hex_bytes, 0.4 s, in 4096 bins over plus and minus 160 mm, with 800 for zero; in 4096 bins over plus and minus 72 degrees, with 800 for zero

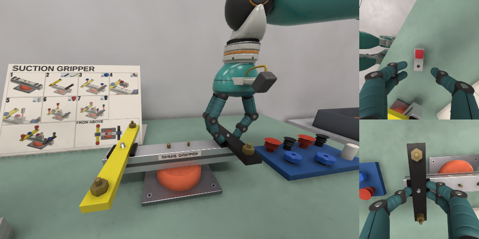R 111 125 248, 0 100 0, -99 0 -16, 28, tips 0 -23 145, 12 22 146, -12 22 146. L -275 126 83, 0 100 0, -68 0 74, 48, tips 0 33 146, 12 -32 147, -12 -32 147. Base. Head -24 20. Camera 228, 0 34 94, 100 0 0

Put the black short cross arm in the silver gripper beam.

80080080080080080087E8007637FB8008CB8038008CC8038008008008008008009D9800800800800800800800800800800800800800800
